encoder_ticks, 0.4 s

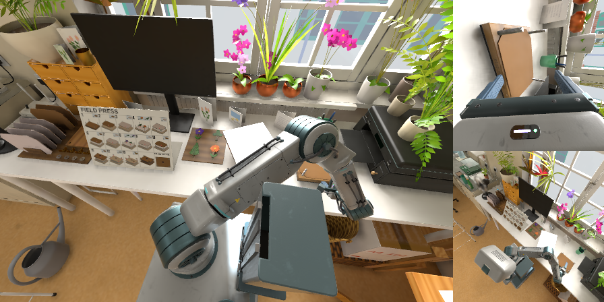R joints 136 64 -33 93 109 79 -52, -441 -392 94, 4 -88 -48, 2 -48 88, 110. Torso joints 505. Base. Head -80 53. Camera -65 77 773, 10 -60 -79, -99 -17 0
3598,2778,1673,3101,3288,2943,1457,110,505,0,0,2048,1135,2647

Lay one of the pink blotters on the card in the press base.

3458,2697,1517,3082,3067,2827,1697,110,505,0,0,2048,1135,2647
